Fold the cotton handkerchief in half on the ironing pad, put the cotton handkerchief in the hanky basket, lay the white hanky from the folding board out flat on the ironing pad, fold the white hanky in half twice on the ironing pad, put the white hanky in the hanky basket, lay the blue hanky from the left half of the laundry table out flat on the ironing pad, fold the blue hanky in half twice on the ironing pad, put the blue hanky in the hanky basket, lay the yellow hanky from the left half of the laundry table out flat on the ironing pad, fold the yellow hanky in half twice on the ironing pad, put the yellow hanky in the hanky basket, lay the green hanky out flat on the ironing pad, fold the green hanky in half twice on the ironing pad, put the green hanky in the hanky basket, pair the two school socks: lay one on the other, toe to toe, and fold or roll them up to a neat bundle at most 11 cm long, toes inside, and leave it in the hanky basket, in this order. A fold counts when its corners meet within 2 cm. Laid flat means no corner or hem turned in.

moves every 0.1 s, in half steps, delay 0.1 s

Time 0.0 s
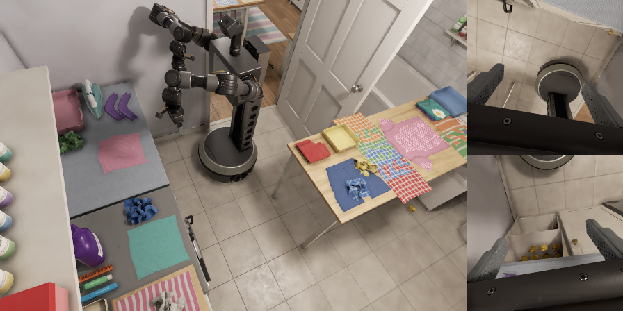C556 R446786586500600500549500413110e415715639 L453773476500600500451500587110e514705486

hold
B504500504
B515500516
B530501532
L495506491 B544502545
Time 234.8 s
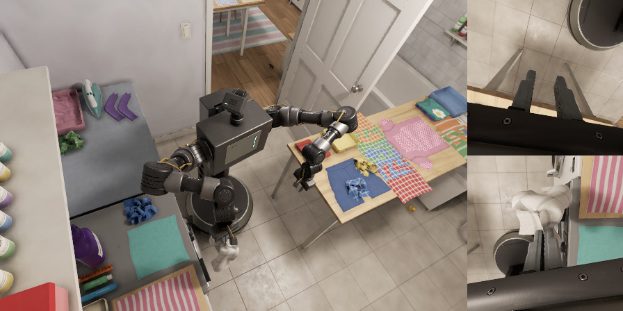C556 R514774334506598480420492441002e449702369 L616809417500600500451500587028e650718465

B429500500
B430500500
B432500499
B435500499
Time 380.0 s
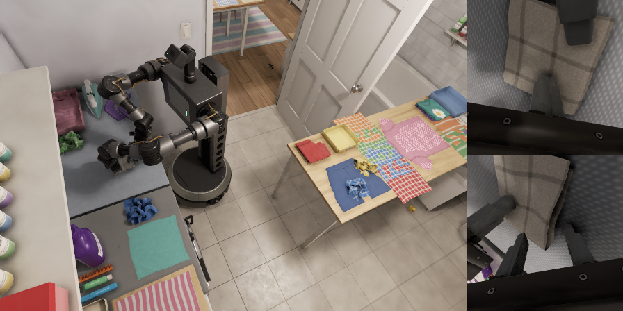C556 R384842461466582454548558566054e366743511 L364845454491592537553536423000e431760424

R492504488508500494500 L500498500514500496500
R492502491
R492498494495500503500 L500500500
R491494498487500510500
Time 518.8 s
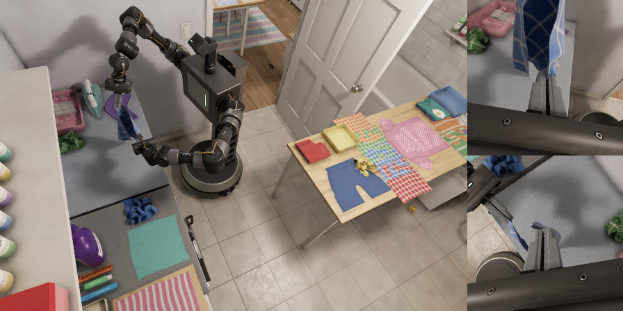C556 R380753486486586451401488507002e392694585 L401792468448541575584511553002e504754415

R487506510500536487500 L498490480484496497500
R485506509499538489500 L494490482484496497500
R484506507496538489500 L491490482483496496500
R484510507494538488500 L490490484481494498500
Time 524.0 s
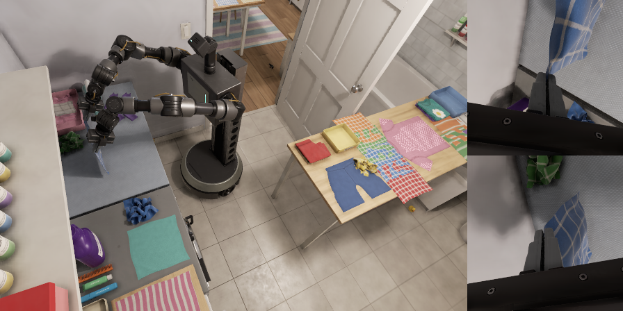C556 R332781487453585475575553539002e378720562 L358781436453585475575553539002e452726467

R526538519 L531538510502502504500
R535538523497498500500e482502532 L537538517
R541534523497500500500 L541534523502502501500
R544530523497500500500 L542530524502502501500
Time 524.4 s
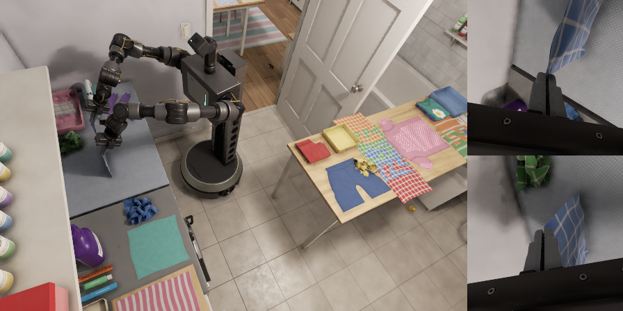C556 R337789490453584473574554539002e374722568 L364789438451584476574555539002e460724456

R544530523497498500500 L545530524
R542530524 L545530524502502501500e534492468
R542530524 L542530524502502501500e530494473
R541532523498500499500 L541532523e526500475
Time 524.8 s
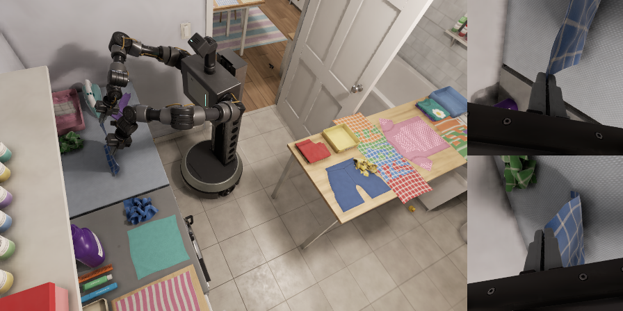C556 R346795495452583471574556539002e372723572 L373795443449583477574555538002e467723449

R538536520 L538536520502500501500e519506477
R538538520 L538538520
R538540520500498500500 L539540519
R539538519e502502494 L538540520500502500500
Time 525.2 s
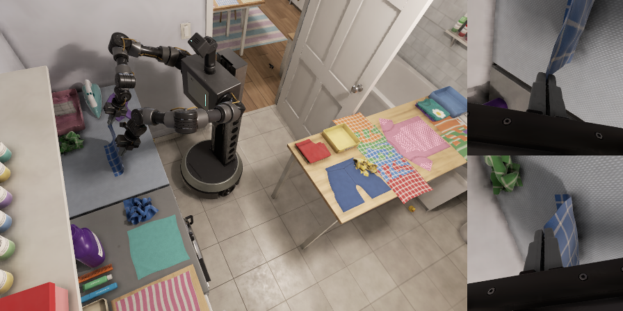C556 R354803499453583470574556538002e370725574 L381803447449583478573556539002e471723444

R538540520e509492489 L538540520500502503500
R536540519e509496486 L536540519
R535542518498500499500e501510486 L536540516
R532544518 L532544518
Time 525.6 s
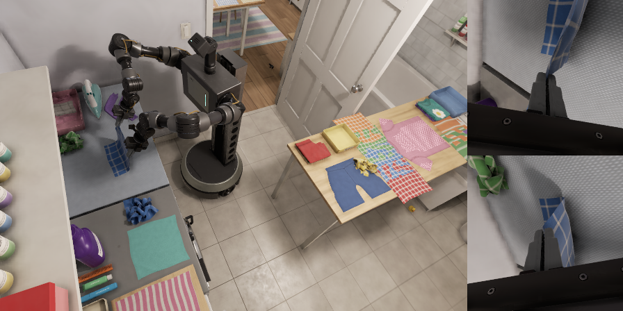C556 R362811503453583470573556539002e371725572 L389811451447582478573557538002e474726440

R530544517497500500500 L529546518
R530546517 L530546517
R530544517 L531544515502500501500
R531542515 L531544515e500520490
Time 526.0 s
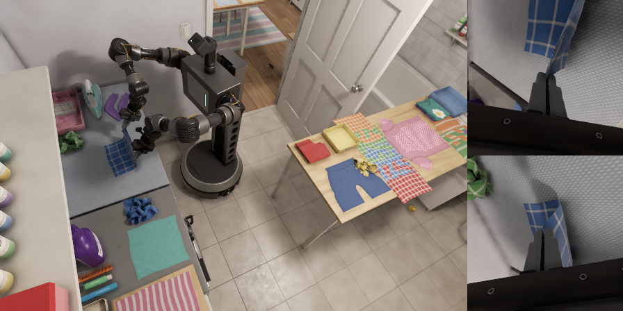C556 R368820507453582469573557538002e370729568 L395820455447582479573557538002e474731437

R533542516500498500500 L533544516e498520493
R535544518499498502500 L533544519500502500500e495522493
R535542521 L533542519e496524492
R536540519 L536540519500502503500e498522493
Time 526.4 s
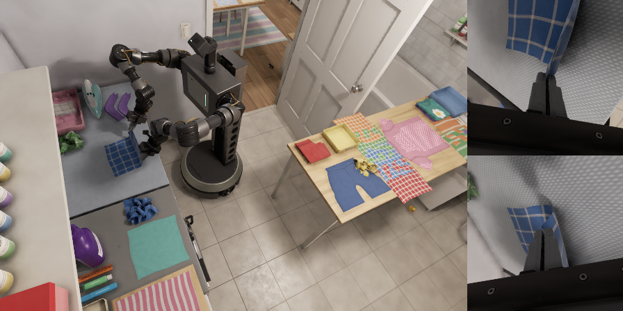C556 R375829510452582468572557538002e371734563 L402829458447582479573557538002e473735435

R536542519498500499500 L536540519e494528495
R536540519e525514456 L536540519e494528495
R536538519e537504448 L535540521
R533532519499498502500e539506449 L535534518502500501500
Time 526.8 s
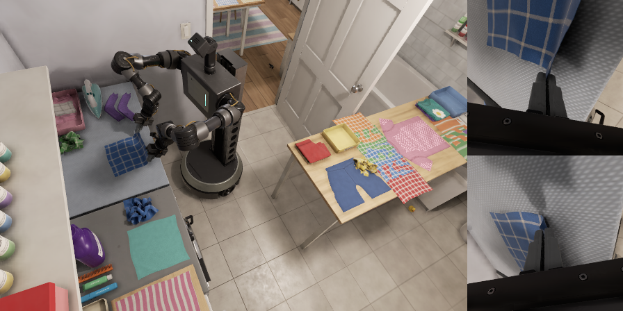C556 R383839514452581467572558538002e376739552 L410839463445581480572558538002e472742434

R532528518 L533528517500502503500
R526522513 L526522513
R516514508 L517514511
R508508506499500502500 L508506506500500500500
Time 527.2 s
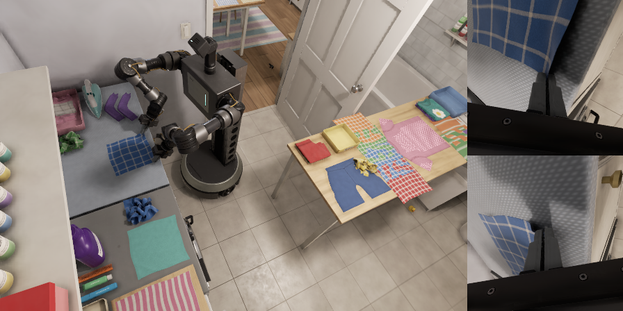C556 R389843517452581466572558538002e381741546 L416843465444581480572559537002e472745433

hold
hold
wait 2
E500507
E500523
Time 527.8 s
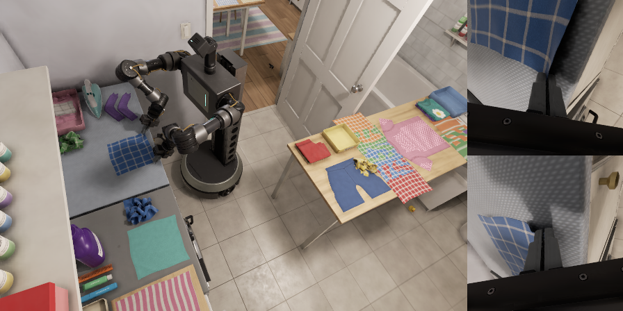C556 R389844517452580465571559538002e382742544 L416844466444581481572559537002e471746433

E500539
E500541
L500500500
hold
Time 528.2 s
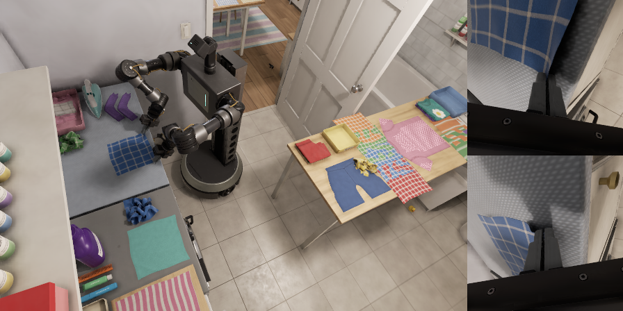C556 R389844517452580465571559538002e382742544 L416844465444581480572559537002e471746433

hold
hold
hold
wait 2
R500500500498500499514 L501500498500500500514
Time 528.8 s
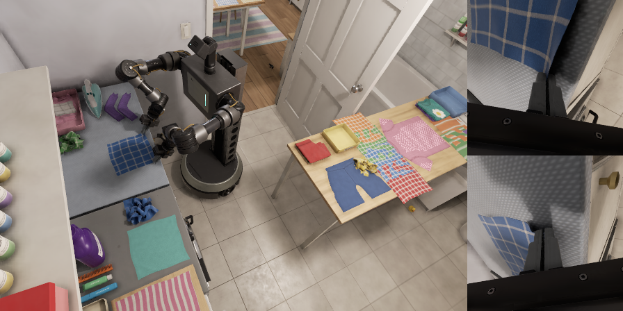C556 R389844517452580465571559538002e382742544 L416844465444581480572559537002e471746433

R499500502500500500510 L501500498500500500510
R500500503500500500500 L501500498
R500500503 L501500498
R500498510e499492502 L508498494
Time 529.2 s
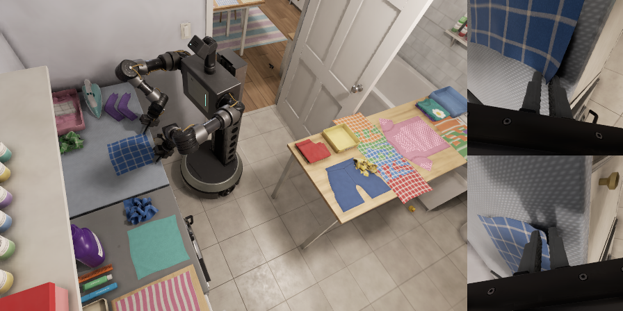C556 R389844518452580465572559537012e382743544 L416844465444581480572559537012e472746433

R496494520e507482501 L516494487e523512478
R494490529e510470500 L522490479e541516466
R492486532501500498510e504472511 L523486475500500500510
R489482520505500494500e473474543 L510482478504500495500
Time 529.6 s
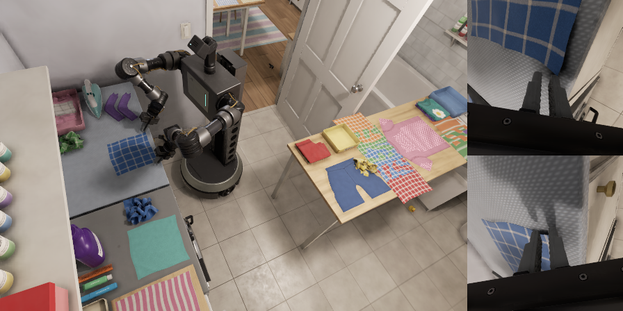C556 R388842523452581465572559538012e383738545 L420842461444581481572559537012e478748428

R485480509507500488527 L496480486507500488527
R479474501511500480500 L484474487511500480500
R475470495513500474527 L480468486513500474528
R472466487514500473500 L477466481514500473500
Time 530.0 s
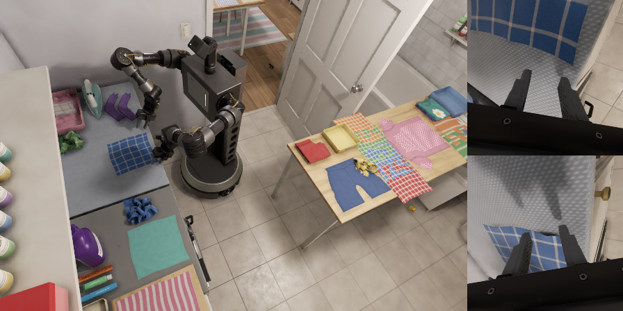C556 R385838524460587470577549541046e375734557 L419838458453587485577549540046e482744427

R468470482514500473517 L468468482514500473517
R462476474513500474500 L458476482511500473500
R456482469515500476515 L450482480510498475515
R452486467515500479500 L445486481509498476500
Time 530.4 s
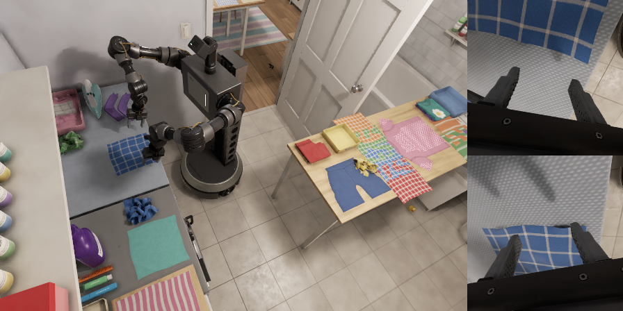C556 R378832519477595479585530544077e367730575 L412832455470595493585529544077e480738430

R454486465514502480511e502500494 L447488480508500478511
R460486467512502482500 L451488481508500481500
R465488474510500485505 L457488483508500484505
R472492480507500488500 L468490489506500487500
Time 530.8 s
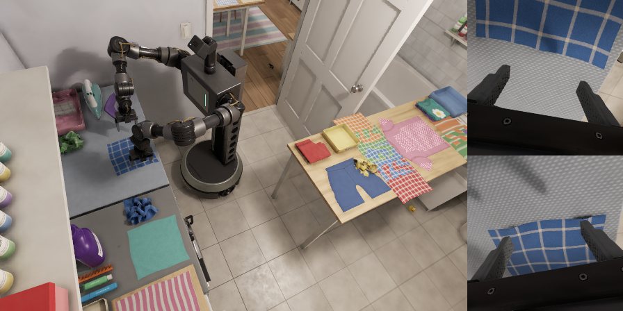C556 R368829513491599489588513546100e366731575 L401829451485599499588513546100e469737438

R480494486506500492500 L477494494503498490500
R491496492
R498498496500500500500 L497498497
hold
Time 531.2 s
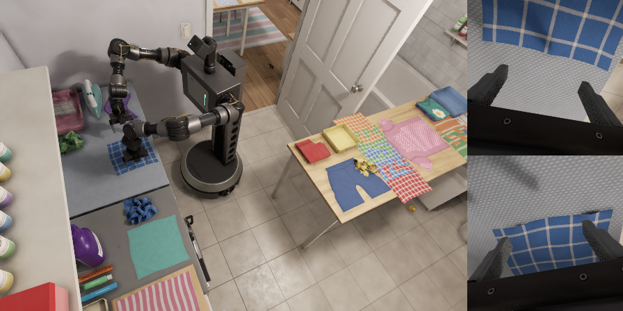C556 R365828510497600492588507547100e367732572 L397828450492600502588506547100e462739445

hold
hold
R501508498501500498500 L496508505
R505518494504500498500 L494516511500502497500
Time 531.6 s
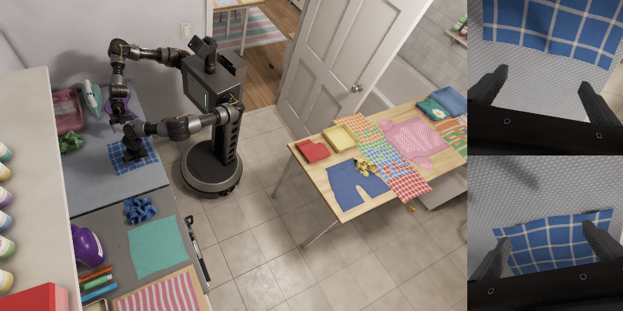C556 R365829510497600492588507546100e367732572 L396829450491600501588507547100e462739445

R506528489506502499500 L490528515499502494500
R506534487506502499500 L488534518498500493500
R504536485505500497500 L486538520498500493500
R507536485505500497504 L485536521498500493504
